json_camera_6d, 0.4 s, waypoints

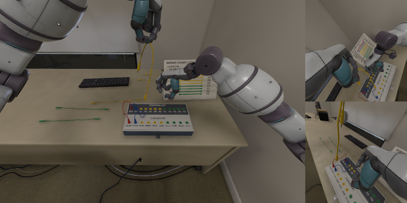R 54 -33 569, -30 80 51, -56 -58 59, 12, tips 24 35 133, 26 81 135, 9 54 93. L -15 -204 387, 1 71 70, -57 58 -58, 0, tips 24 -47 133, 28 -64 135, 9 -56 79. Base. Head 0 45. Camera 627, 0 -71 -71
{"right": {"position": [0.054, -0.033, 0.569], "rotation": [-0.772, 0.113, -0.626, -0.561, -0.584, 0.586], "gripper": 0.012, "thumb": [0.024, 0.035, 0.133], "index": [0.026, 0.081, 0.135], "middle": [0.009, 0.054, 0.093]}, "left": {"position": [-0.015, -0.204, 0.387], "rotation": [0.819, 0.399, -0.413, -0.574, 0.575, -0.583], "gripper": 0.000, "thumb": [0.024, -0.047, 0.133], "index": [0.028, -0.064, 0.135], "middle": [0.009, -0.056, 0.079]}, "base": [0.000, 0.000, 0.000], "head": [-0.001, 0.787]}

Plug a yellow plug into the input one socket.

{"right": {"position": [0.044, -0.033, 0.567], "rotation": [-0.771, 0.111, -0.628, -0.560, -0.587, 0.584], "gripper": 0.012, "thumb": [0.025, 0.034, 0.134], "index": [0.025, 0.081, 0.135], "middle": [0.009, 0.054, 0.093]}, "left": {"position": [-0.015, -0.204, 0.386], "rotation": [0.818, 0.399, -0.414, -0.575, 0.578, -0.580], "gripper": 0.000, "thumb": [0.025, -0.052, 0.131], "index": [0.029, -0.059, 0.133], "middle": [0.009, -0.056, 0.079]}, "base": [0.001, 0.000, 0.000], "head": [0.000, 0.787]}
